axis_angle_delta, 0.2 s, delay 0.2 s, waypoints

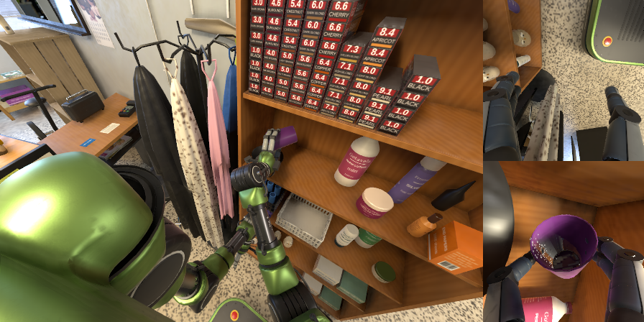R 610 243 1180, 97 17 20, -24 25 94, 63, tips 0 -39 145, 12 41 147, -12 41 147. L 364 222 604, 0 0 -100, -100 0 0, 126, tips 0 75 145, 12 -74 147, -12 -74 147. Camera 100 49 1598, 58 41 -71, 58 -82 0

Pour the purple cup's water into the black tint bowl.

right position: 0.2 -0.2 0.2; rotation: 0.78 0.63 0.01 2.5; gripper: 4.9; thumb: 0.0 1.8 -0.3; index: 0.0 -1.6 -0.2; middle: 0.0 -1.6 -0.2
left position: -0.1 -0.1 0.0; rotation: 0.67 -0.74 -0.07 0.1
